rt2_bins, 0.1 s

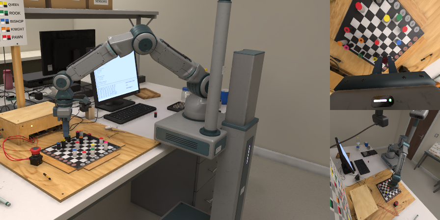R 408 510 95, -1 0 -100, -72 69 1, 15. Base. Camera -580 1248 622, 53 -78 -33, -82 -57 6

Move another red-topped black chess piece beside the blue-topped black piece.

0 131 136 124 128 128 128 254 128 128 128
